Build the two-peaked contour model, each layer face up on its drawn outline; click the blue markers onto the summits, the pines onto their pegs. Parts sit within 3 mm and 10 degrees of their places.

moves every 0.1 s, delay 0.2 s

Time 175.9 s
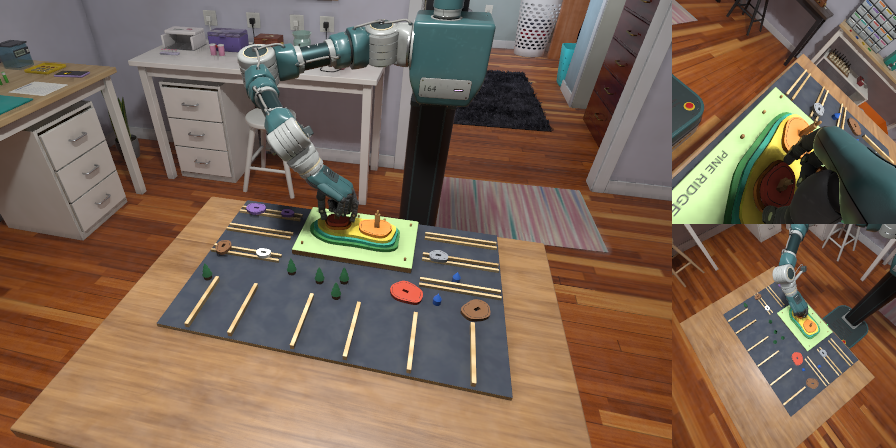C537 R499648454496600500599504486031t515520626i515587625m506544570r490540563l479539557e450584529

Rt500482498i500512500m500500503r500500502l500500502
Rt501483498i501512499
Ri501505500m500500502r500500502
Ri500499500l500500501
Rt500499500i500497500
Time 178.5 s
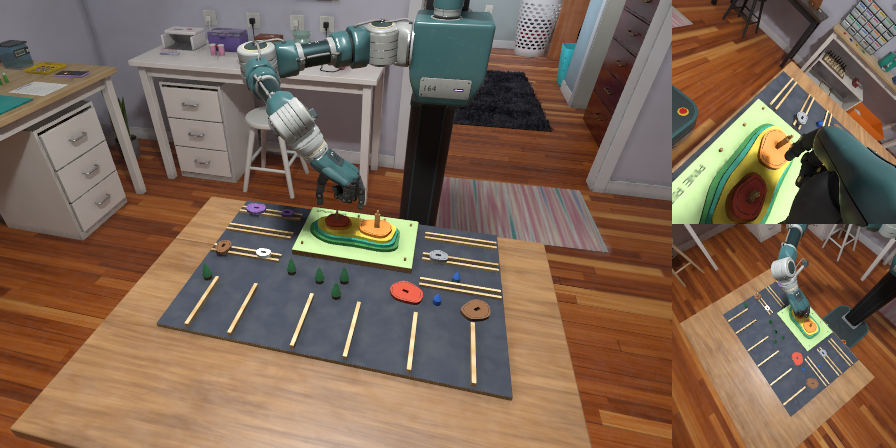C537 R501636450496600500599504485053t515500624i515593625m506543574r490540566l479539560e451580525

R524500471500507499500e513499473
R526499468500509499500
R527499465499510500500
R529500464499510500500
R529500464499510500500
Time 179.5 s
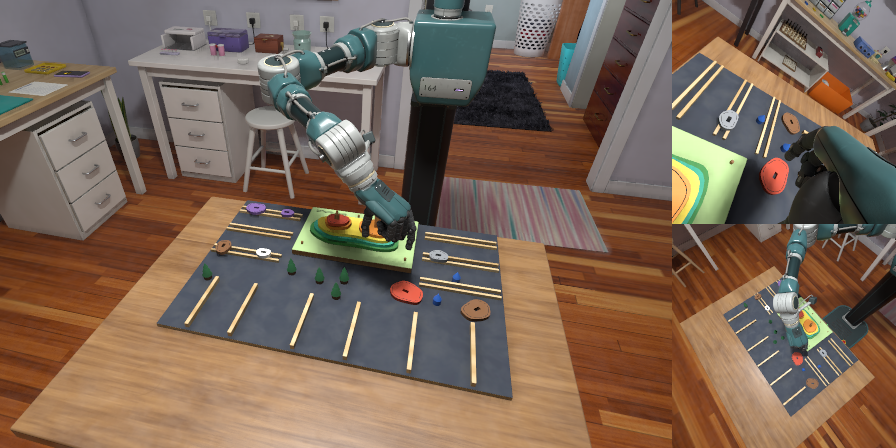C537 R527637416498600501591503458054t515500624i515593625m506543574r490540566l479539560e468581496

R514531483499504500500e519517487
R508534492e513519492
R503530497e509517497
R502526500e507515498
R501520501
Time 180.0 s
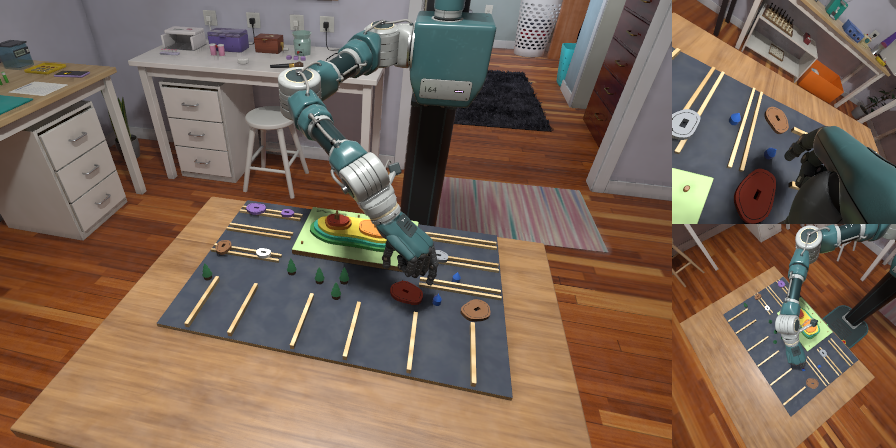C537 R536649404498600501587502450054t515500624i515593625m506543574r490540566l479539560e479586486

R501517502
R501510501
R501505501
R501502501
hold
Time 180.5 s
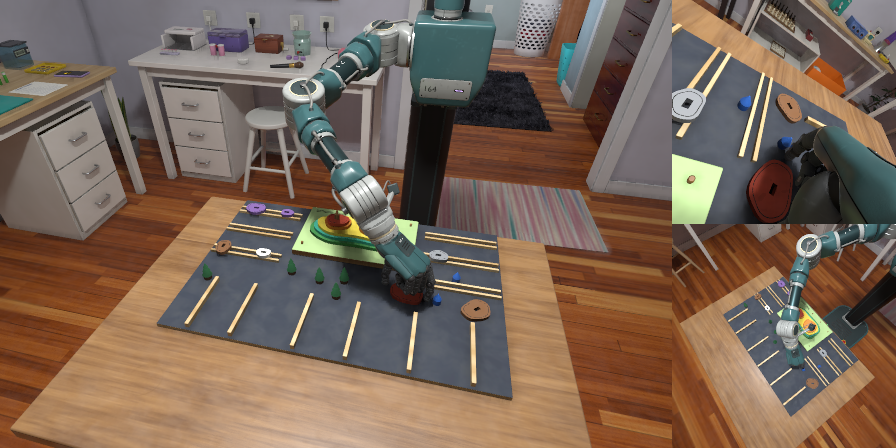C537 R536659404498600500587502450054t515500624i515593625m506543574r490540566l479539560e481592486

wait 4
R501500501
R501501501
hold
hold
R501500501
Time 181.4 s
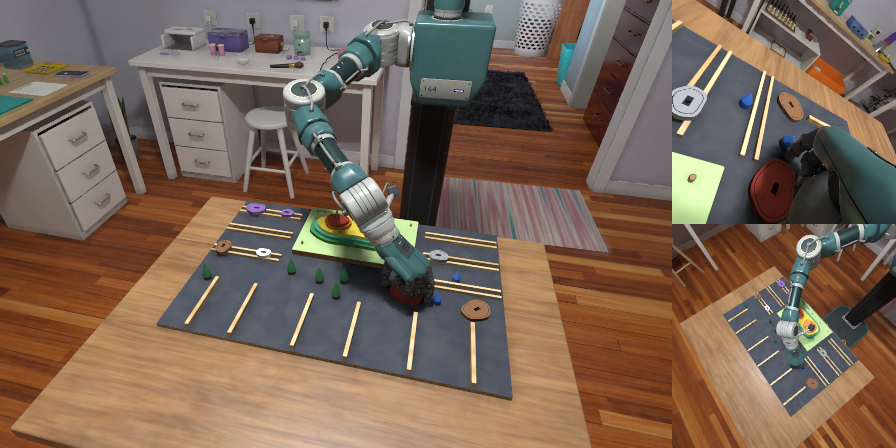C537 R536660404498600500587502450054t515500624i515593625m506543574r490540566l479539560e482592486

hold
R501501501
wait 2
Rt500506500i500494500
R501500501500500500500t500512500i500488500
Rt500504501i500495501r500500499l500500499
Rt500505500i500493500m500500497r500500497l500500497
R500500501500500500500t500504500i500494500
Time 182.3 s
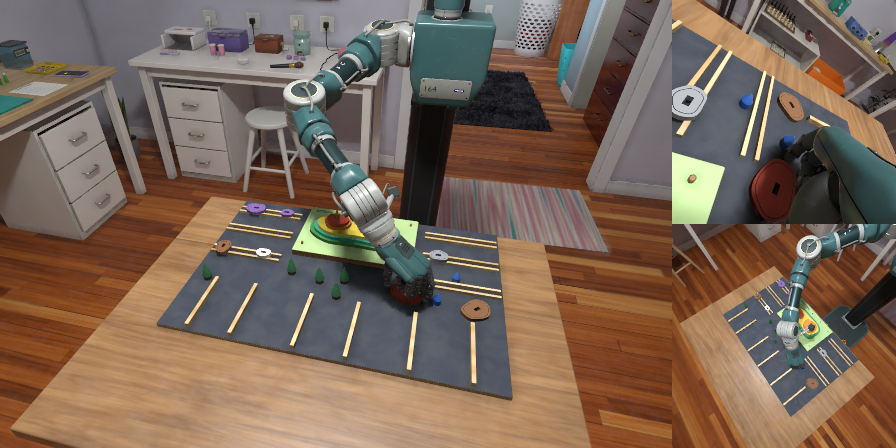C537 R536660404499600500587501450044t515507624i515589625m506543574r490540566l479539560e482593486

Rm500500497r500500497
Rm500500497r500501498l501501498
Rt500505500i501494500m500500497r500501498
Rr500501498l500501498
Rm500500498
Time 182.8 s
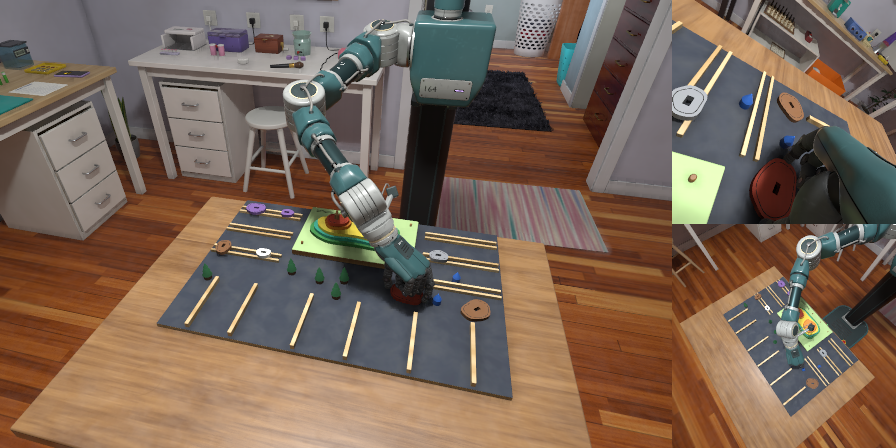C537 R536660404499600500587501450044t515507625i515588625m506544570r490540562l479540556e481593486

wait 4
R501499501
R501497501
R502496500
R502494500
R502494501
R501494501
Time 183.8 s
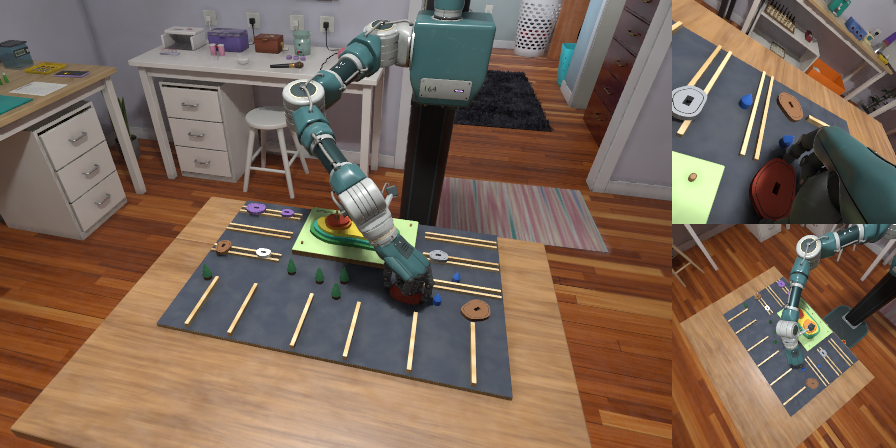C537 R536660404499600500587501450043t515507625i515588625m506544567r490541560l478540554e481593486

R501494501
R501494501
R501495501
hold
R501497501
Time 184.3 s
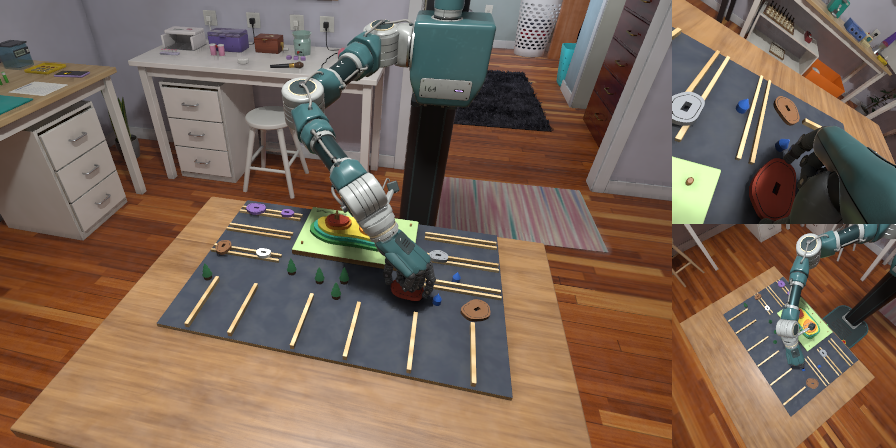C537 R536657404499600500587501450043t515507625i515588625m506544567r490541560l478540554e481591486

hold
hold
hold
R501498501500501500500
R501497501500502500500
R501494501500504500500
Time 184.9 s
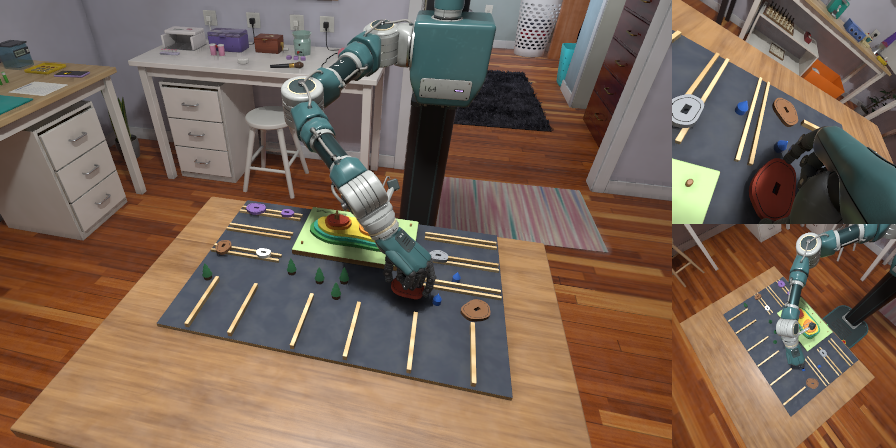C537 R536656404499600500587501450043t515507625i515588625m506544567r490541560l478540554e481591486

R501491501500506500500
R501488502500508500500
R501487503500510500500
R500486502500512500500t501505500i499494500
R500485502500514500500
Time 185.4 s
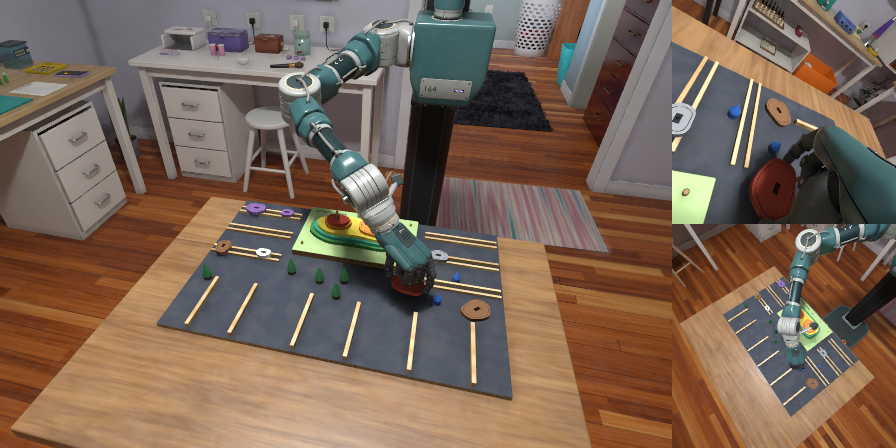C537 R536653404499600500582501443043t515507625i515588625m506544567r490541560l478540554e479588487

R501483501500516500500e494479503
R501483502500517501500
R501482502500519501500
R501483502500520500500
R501483502500520500500
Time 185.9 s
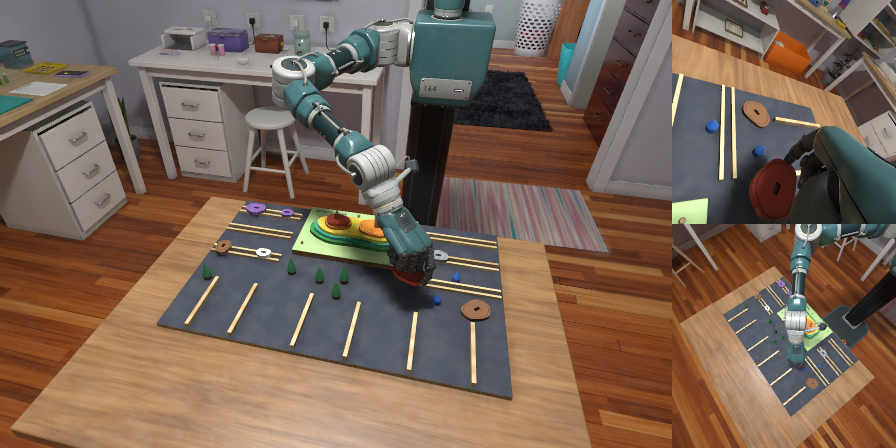C537 R535645405499600501565501424043t516507625i514587625m506544567r490541560l478540554e475579489

R501485503500520500500
R501485505500520500500
R500486506500520500500e501486500
R500487508500520500500e502486500
R500489509500520500500
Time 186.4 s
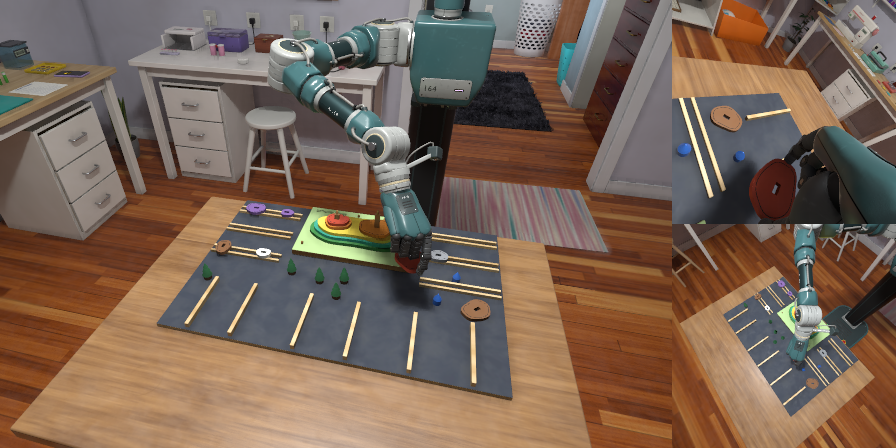C537 R535638406499600501538501408043t516507625i514587625m506544567r490541560l478540554e474570490

R499491510500520500500t499505500i502494501
R497491511500520500500
R497494513501520500500
R497496513501520500500
R498498513500520501500
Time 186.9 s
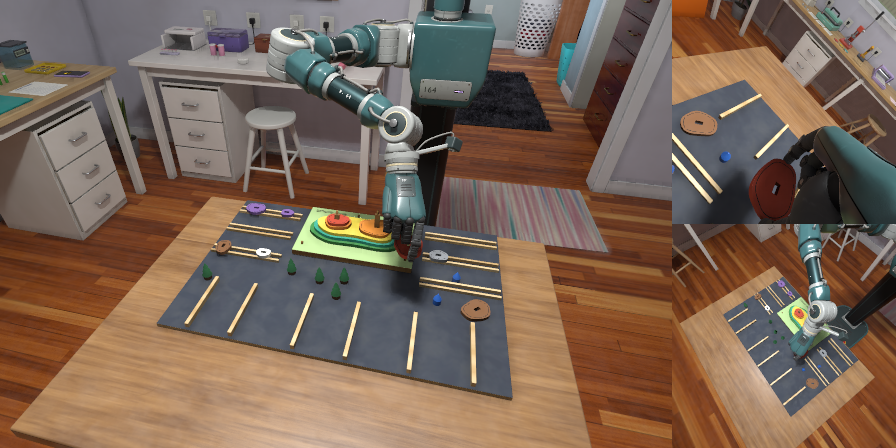C537 R534632410500600501500501400043t515507625i515587625m506544567r490541560l478540554e474565491

R498499513500520501500e505495496
R498499513500520500500
R498499513500520500500
R498501513501520500500
R498500513501520500500
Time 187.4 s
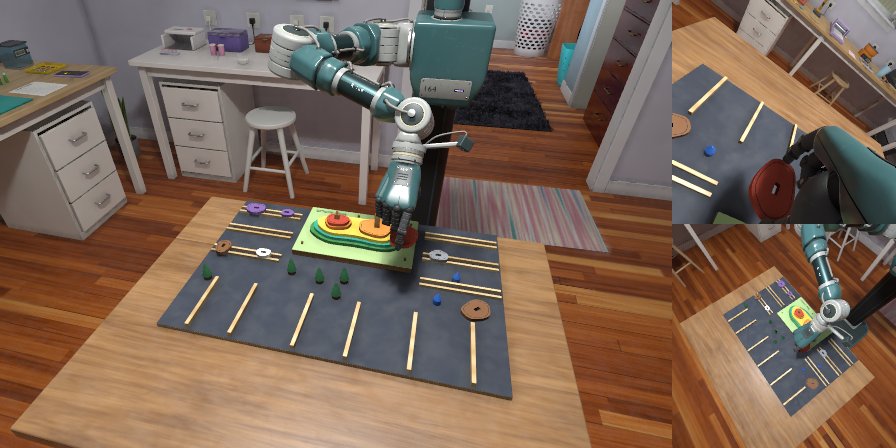C537 R532631417500600501465501406043t515507624i516587626m506544567r490541560l478540554e476563489

R497500513500520500500
R497500513500520501500e507498495
R497500513501520501500e508498494
R498500514501520501500e508499494
R498500514500520500500
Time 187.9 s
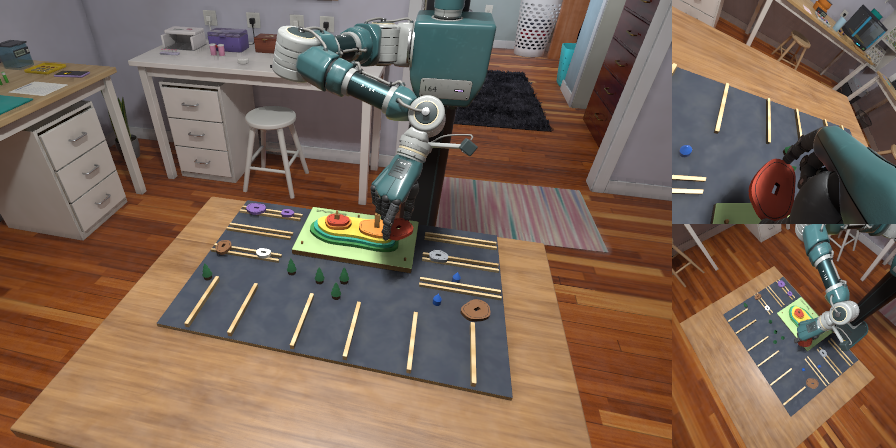C537 R531631423501600501437501422043t515507624i516587626m506544567r490541560l478540554e479564487

R497501514500520500500t501505500i499494500
R497500514500520500500
R497500515500519500500
R497500516500519500500e505498497
R497500516501520500500e507488497
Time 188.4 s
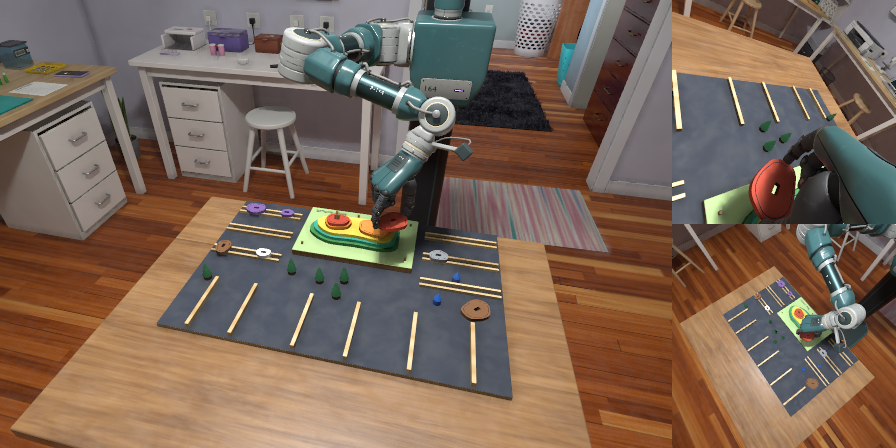C537 R529631430501600500412501453043t515507624i515587626m506544567r490541560l478540554e482564485

R496499516501520500500e509481498
R496499516500520500500e507484499
R496500517500519500500e505488500
R496500518500519500500e504489500
R496500518501517500500e504487501
